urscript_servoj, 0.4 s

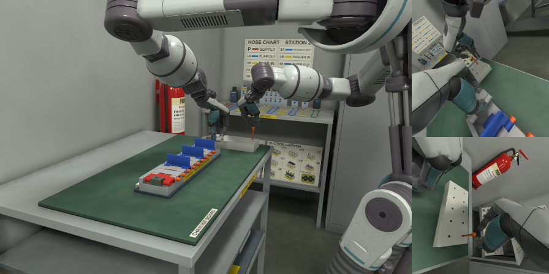R joints 58 37 -67 117 13 -105 53, 613 -146 130, -1 -43 -90, 100 -2 0, 9, tips 22 37 153, 24 79 155, 9 55 93. L joints 99 43 -116 103 104 -31 -35, 601 65 99, 0 0 -100, -15 99 0, 8, tips 21 -39 153, 23 -80 155, 9 -54 83. Torso joints 552. Base. Camera -385 861 424, 77 -58 -25, -59 -80 2
servoj([1.0150, 0.6375, -1.1681, 2.0407, 0.2329, -1.8372, 0.9185]) # right
rq_move(235) # right
set_thumb([0.022, 0.037, 0.153]) # right
set_index([0.024, 0.079, 0.155]) # right
set_middle([0.009, 0.055, 0.093]) # right
servoj([1.7239, 0.7560, -2.0164, 1.8026, 1.8190, -0.5333, -0.6102]) # left
rq_move(238) # left
set_thumb([0.021, -0.039, 0.153]) # left
set_index([0.023, -0.080, 0.155]) # left
set_middle([0.009, -0.054, 0.083]) # left
set_torso([0.552])
set_base([0.000, 0.000, 0.0000])

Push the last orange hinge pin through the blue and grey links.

servoj([1.0004, 0.6406, -1.1940, 2.0152, 0.2130, -1.7987, 0.9388]) # right
rq_move(252) # right
set_thumb([0.022, 0.042, 0.153]) # right
set_index([0.025, 0.073, 0.155]) # right
set_middle([0.009, 0.054, 0.093]) # right
servoj([1.6832, 0.7502, -2.0071, 1.7732, 1.8231, -0.5262, -0.6524]) # left
rq_move(255) # left
set_thumb([0.022, -0.043, 0.152]) # left
set_index([0.024, -0.075, 0.154]) # left
set_base([0.000, 0.000, 0.0002])
